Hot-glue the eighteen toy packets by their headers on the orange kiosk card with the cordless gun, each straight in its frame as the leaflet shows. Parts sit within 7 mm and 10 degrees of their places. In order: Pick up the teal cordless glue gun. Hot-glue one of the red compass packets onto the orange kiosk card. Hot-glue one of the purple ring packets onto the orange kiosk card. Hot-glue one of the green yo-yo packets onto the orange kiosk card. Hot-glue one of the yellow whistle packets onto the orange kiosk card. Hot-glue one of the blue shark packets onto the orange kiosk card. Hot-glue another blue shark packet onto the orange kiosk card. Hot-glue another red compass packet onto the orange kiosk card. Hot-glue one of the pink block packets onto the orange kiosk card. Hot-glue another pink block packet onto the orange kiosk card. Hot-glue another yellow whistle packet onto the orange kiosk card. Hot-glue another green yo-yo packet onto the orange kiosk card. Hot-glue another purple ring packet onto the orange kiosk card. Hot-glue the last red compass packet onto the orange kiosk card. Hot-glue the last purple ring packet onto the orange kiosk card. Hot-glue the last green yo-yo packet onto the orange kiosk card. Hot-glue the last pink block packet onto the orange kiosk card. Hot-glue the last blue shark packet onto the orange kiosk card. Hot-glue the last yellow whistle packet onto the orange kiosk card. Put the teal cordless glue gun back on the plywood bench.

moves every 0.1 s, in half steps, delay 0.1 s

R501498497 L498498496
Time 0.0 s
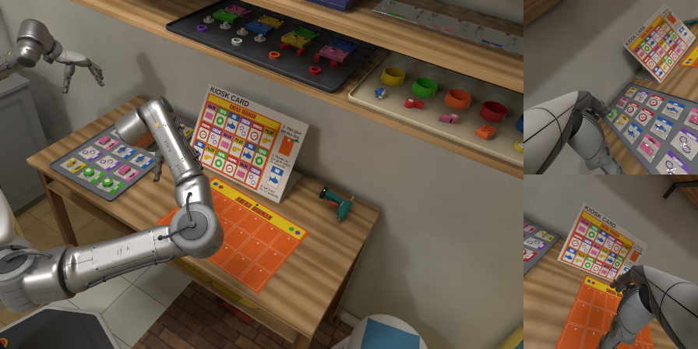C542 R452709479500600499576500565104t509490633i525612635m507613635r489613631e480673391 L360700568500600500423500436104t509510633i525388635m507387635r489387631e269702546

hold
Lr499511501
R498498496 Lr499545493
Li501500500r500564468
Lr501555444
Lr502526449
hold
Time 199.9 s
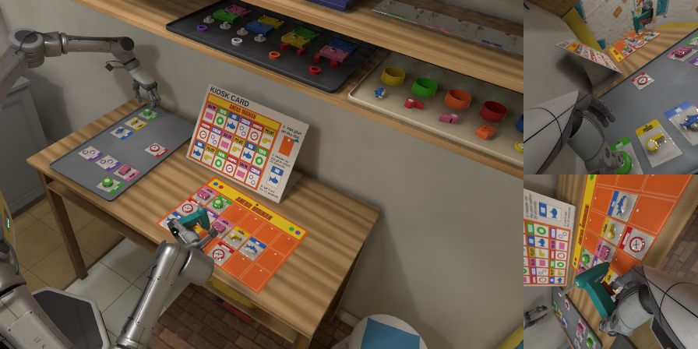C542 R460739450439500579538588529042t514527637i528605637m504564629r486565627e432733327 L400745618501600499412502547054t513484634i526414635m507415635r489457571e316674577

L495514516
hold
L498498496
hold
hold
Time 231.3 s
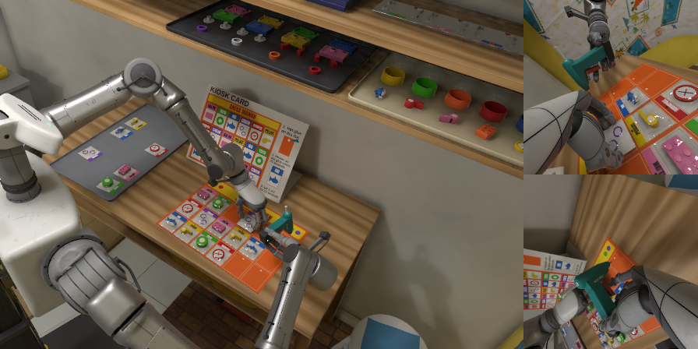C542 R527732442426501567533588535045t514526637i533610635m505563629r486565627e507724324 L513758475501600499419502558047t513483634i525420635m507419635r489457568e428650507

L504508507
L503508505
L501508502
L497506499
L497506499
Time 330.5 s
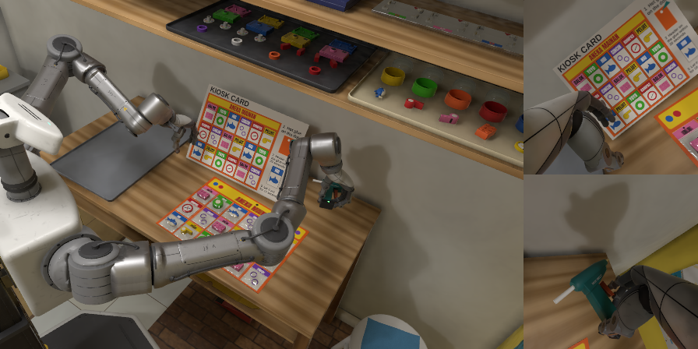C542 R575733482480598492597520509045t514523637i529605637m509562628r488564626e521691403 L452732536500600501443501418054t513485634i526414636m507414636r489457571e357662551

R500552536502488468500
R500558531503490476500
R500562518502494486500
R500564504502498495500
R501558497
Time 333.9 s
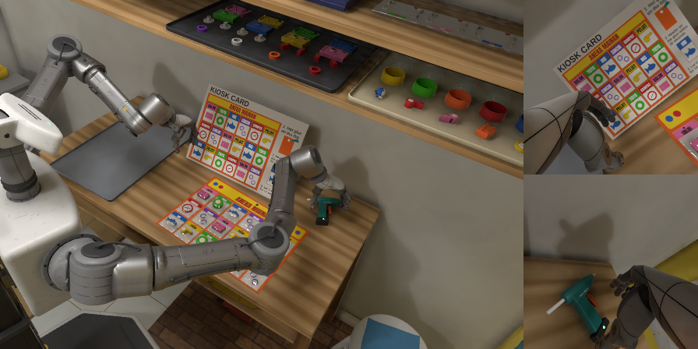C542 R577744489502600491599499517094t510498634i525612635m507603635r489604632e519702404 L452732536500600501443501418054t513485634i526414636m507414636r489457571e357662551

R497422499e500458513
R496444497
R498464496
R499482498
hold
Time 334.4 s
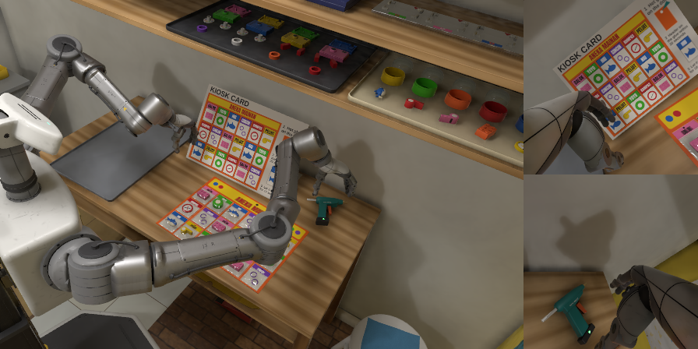C542 R577729489502600491599499517098t510496634i525612635m507606635r489606632e520692405 L452732536500600501443501418054t513485634i526414636m507414636r489457571e357662551

hold
hold
hold
hold
hold
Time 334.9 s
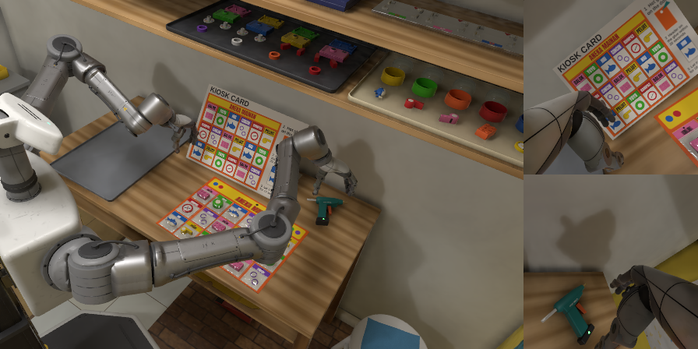C542 R577729489502600491599500517098t510496634i525612635m507606635r489606632e520692405 L452732536500600501443501418054t513485634i526414636m507414636r489457571e357662551

hold
hold
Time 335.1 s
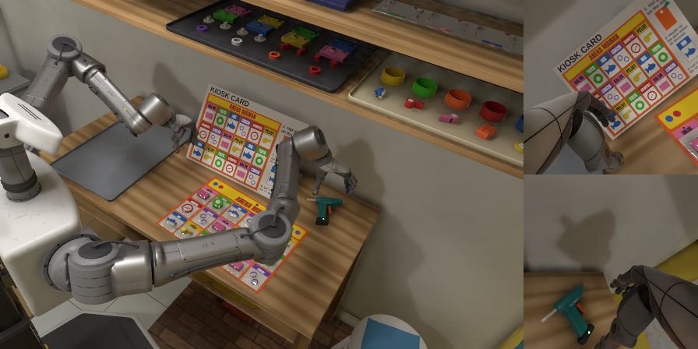C542 R577729489502600491599500517098t510496634i525612635m507606635r489606632e520692405 L452732536500600501443501418054t513485634i526414636m507414636r489457571e357662551

hold
hold
hold
hold
hold
hold
hold
hold
hold
hold
hold
hold
hold
hold
hold
hold
hold
hold
Ri500499500
Ri500498501
hold
Ri500498500
Ri500497500
Ri500497500
Ri500498500
Ri500498500
Ri500499500
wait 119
done
